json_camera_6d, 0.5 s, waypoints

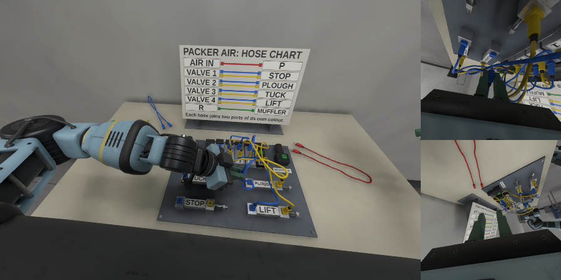R 551 -8 360, -67 19 72, -43 69 -58, 25. L 88 102 429, 75 33 57, -16 -75 64, 13. Base. Head 5 50. Camera 521, 0 -64 -76
{"right": {"position": [0.551, -0.008, 0.360], "rotation": [0.604, 0.699, 0.381, -0.431, 0.690, -0.582], "gripper": 0.025}, "left": {"position": [0.088, 0.102, 0.429], "rotation": [-0.641, 0.576, 0.507, -0.164, -0.748, 0.643], "gripper": 0.013}, "base": [0.000, 0.000, 0.000], "head": [0.094, 0.870]}

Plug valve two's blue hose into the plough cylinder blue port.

{"right": {"position": [0.551, -0.008, 0.360], "rotation": [0.604, 0.700, 0.382, -0.431, 0.690, -0.582], "gripper": 0.025}, "left": {"position": [0.127, 0.121, 0.460], "rotation": [-0.640, 0.577, 0.508, -0.166, -0.748, 0.642], "gripper": 0.000}, "base": [0.000, 0.000, 0.000], "head": [0.094, 0.870]}
